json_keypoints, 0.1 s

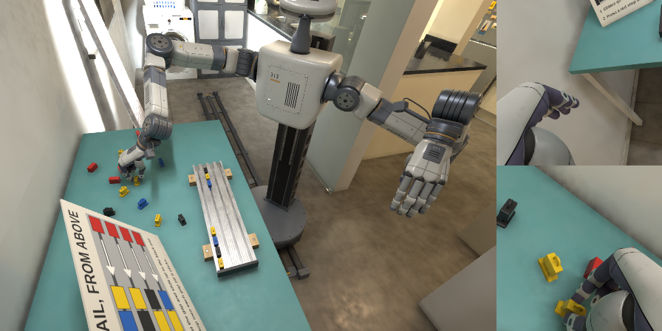R 636 -295 26, 0 0 -100, 69 -72 0, 1, tips 15 35 125, 16 60 126, 6 44 74, -10 40 66, -21 38 59. L 407 463 240, 0 0 -100, -100 0 0, 96, tips 15 12 123, 21 -106 124, 4 -106 125, -13 -107 122, -28 -104 102. Base. Camera 973 347 663, -66 -37 -66, -54 84 7
{"right": {"points": [636.3, -294.9, 145.5, 628.9, -287.0, 25.6, 643.6, -302.4, 25.5], "thumb": [15.1, 35.3, 124.8], "index": [15.6, 59.6, 125.8], "middle": [6.5, 43.6, 74.2], "ring": [-9.6, 40.2, 65.8], "little": [-21.1, 38.5, 59.2]}, "left": {"points": [406.9, 463.0, 360.3, 348.9, 463.1, 240.3, 464.9, 463.2, 240.3], "thumb": [15.0, 12.0, 123.1], "index": [21.1, -105.7, 124.2], "middle": [4.0, -106.2, 125.3], "ring": [-12.5, -106.9, 121.5], "little": [-28.1, -104.4, 102.2]}, "base": [0.0, 0.0, 0.000]}

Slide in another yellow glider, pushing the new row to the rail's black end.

{"right": {"points": [636.3, -294.9, 153.5, 629.3, -287.5, 33.6, 643.2, -301.9, 33.5], "thumb": [16.1, 42.3, 121.8], "index": [16.6, 52.6, 122.8], "middle": [6.5, 43.6, 72.2], "ring": [-9.6, 40.2, 63.8], "little": [-21.1, 39.5, 57.2]}, "left": {"points": [406.8, 462.9, 360.4, 348.8, 463.0, 240.4, 464.8, 463.1, 240.4]}, "base": [0.1, 0.1, 0.000]}
